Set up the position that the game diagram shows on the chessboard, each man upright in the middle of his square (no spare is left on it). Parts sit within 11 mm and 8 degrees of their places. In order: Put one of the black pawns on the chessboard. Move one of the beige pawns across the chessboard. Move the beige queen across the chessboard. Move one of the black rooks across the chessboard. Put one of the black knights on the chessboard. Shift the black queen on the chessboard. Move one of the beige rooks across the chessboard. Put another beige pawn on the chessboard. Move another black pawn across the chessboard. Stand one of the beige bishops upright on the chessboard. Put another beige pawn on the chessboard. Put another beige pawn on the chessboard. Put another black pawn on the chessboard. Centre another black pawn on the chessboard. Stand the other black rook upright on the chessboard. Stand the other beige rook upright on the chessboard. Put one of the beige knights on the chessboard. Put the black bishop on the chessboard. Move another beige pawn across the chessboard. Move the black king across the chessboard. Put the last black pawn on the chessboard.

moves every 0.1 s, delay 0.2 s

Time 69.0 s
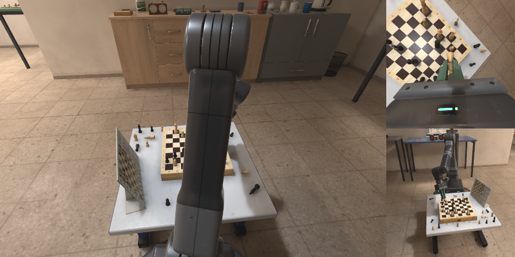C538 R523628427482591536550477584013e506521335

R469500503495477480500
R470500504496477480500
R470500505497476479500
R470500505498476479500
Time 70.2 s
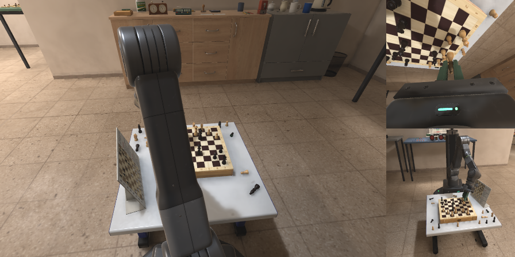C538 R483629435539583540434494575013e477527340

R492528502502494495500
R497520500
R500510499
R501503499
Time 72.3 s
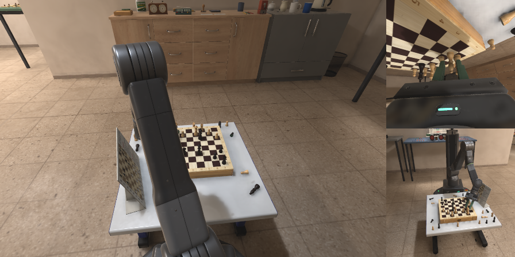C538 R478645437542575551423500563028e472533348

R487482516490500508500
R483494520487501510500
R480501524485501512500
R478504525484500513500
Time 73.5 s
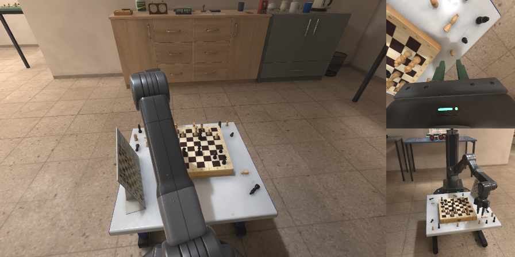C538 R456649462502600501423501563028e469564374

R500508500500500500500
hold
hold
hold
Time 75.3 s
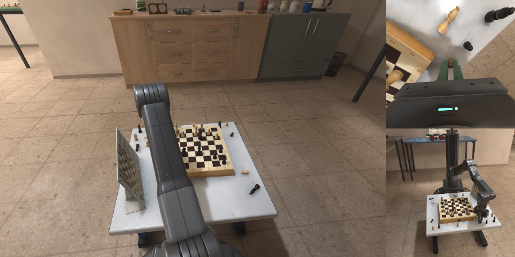C538 R456664463500600500423500564011e468570378

R501499499500500500495
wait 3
R500488500
R501475498
R506464490
R512460481
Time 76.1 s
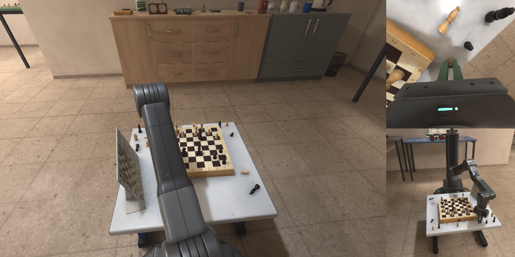C538 R456661463500600500423500564011e469568376

R518462473
R522468467
R524473464
R526477462
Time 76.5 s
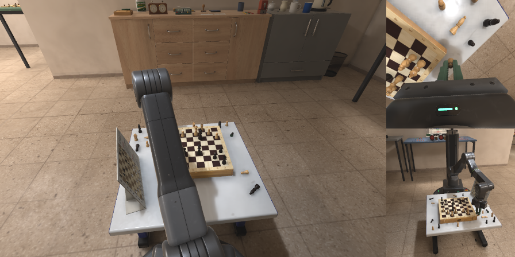C538 R462645453500600501423500564011e474550366

R527481460
R526486461
R521501468
R515517477
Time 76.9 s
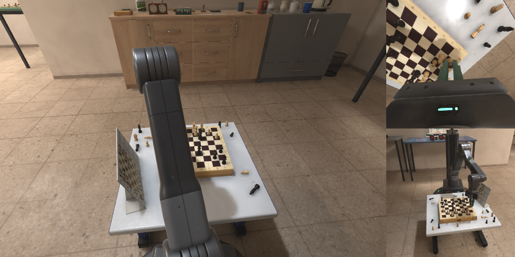C538 R473636437500600501423500564011e481534352

R508521488
R503516496
R500508499
hold
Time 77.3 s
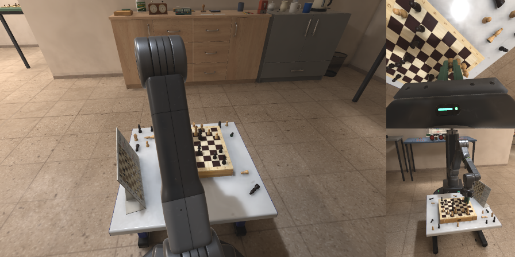C538 R479642429500600500423500564011e483533351

hold
hold
R500507500
R501515500
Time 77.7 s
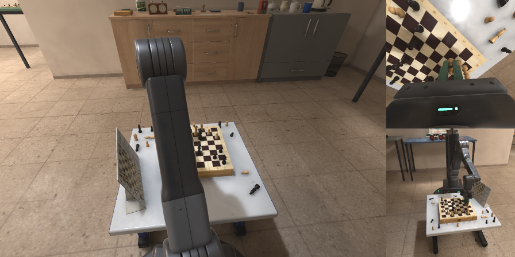C538 R479644429500600500423500564011e482533351

R501517500
R500514500
R500511499
R500508499500500500514
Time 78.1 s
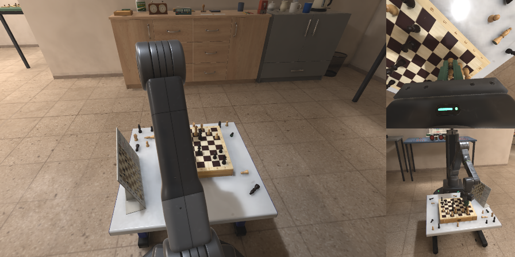C538 R479650429500600500423500564011e482536354

hold
hold
hold
hold
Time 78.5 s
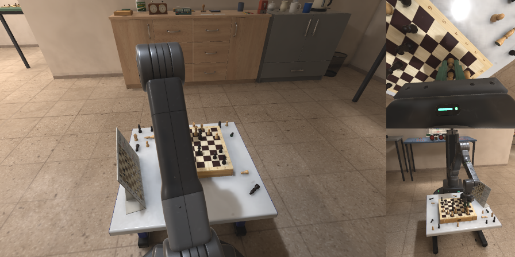C538 R479653429500600500423500564025e481537355

hold
R501488499
R498477500
R485473501500503501500
R470478501500506500500
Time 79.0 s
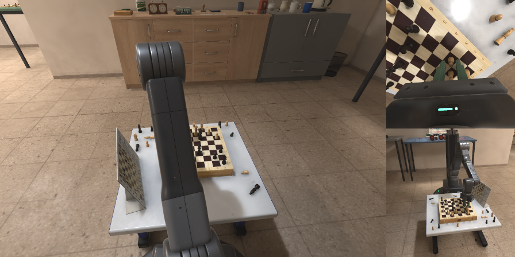C538 R478648429500600500423500564025e482535353

R459493501500508500500
R454508501500509500500
R454516501500509500500
R455517502500509501500
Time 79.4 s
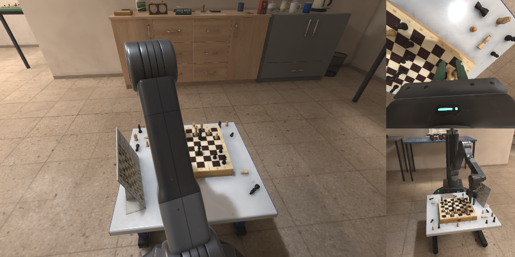C538 R462644429500600500431500572025e474536352

R458518502500509501500
R464518501500507500500
R477516500501504500500
R490513500501502501500
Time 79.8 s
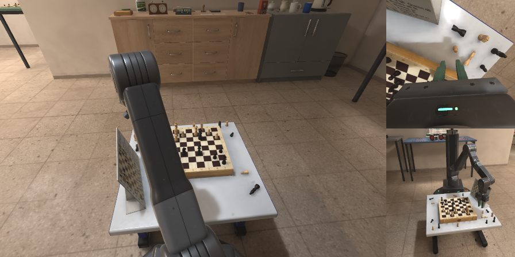C538 R444653430501600500440501580025e464543356

R497506500
hold
R500499499500500500500
hold
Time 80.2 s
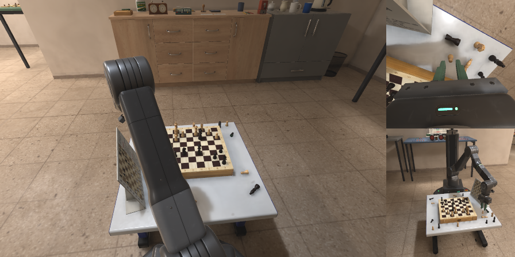C538 R441656430500600500442500581025e462545357

R501501500
R502509500
R502518500
R501518500
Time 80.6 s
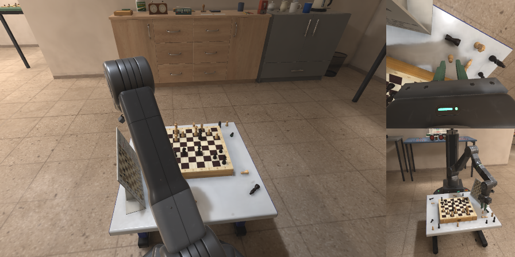C538 R441658430500600500442500581025e462546357

R500512499
R500506499
hold
hold
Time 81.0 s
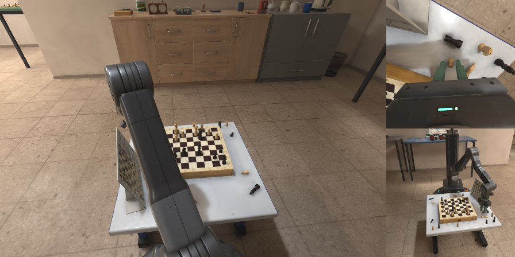C538 R441664430500600500442500581025e461549359

R501499500500500500483
hold
hold
hold
hold
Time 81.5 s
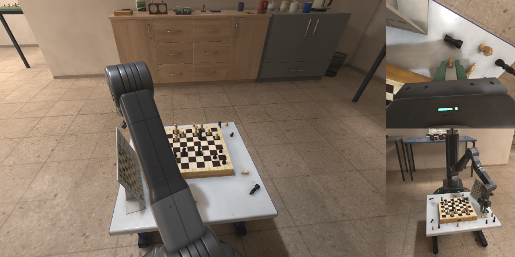C538 R441664430500600500442500581011e461549360

hold
R502488500500500500495
R506478500
R519472503
R533472506
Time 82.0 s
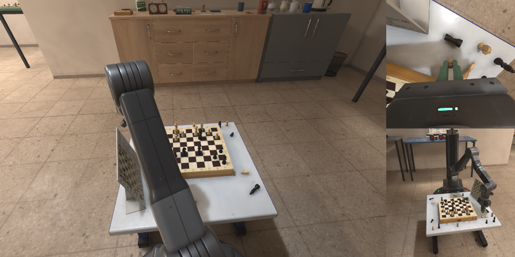C538 R442660431500600500442500581011e462547358

R541475508
R542479508
R540483507
R536487506
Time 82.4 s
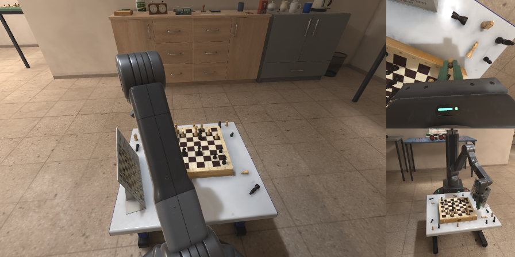C538 R458649434500600500442500581011e472541357

R524496504
R512503502
R505504501
hold
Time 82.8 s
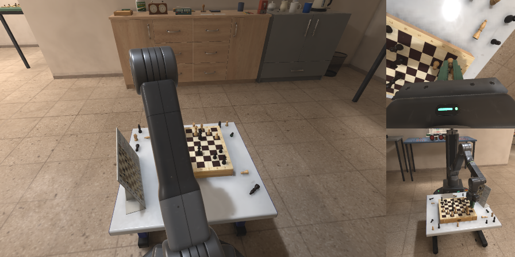C538 R469647436500600500442500581011e477540357

hold
hold
R500506500
R500512500
R500512500
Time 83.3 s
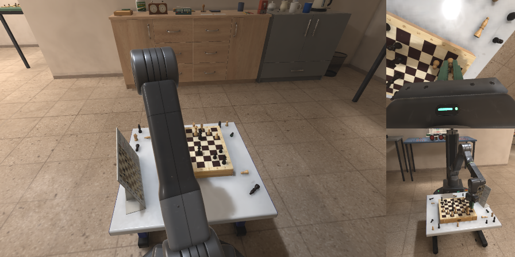C538 R469648436500600500442500581011e477541358

R500507500500500501514
R500503499
R500500499501500500500
R500499500
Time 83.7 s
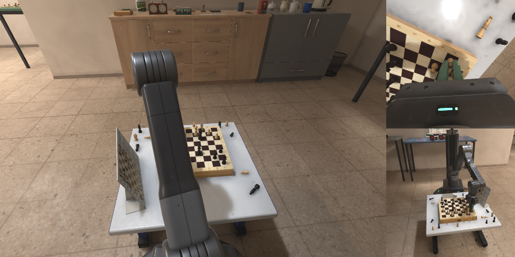C538 R469653436500600500442500581015e477542360

hold
hold
hold
R500487499
R499475501
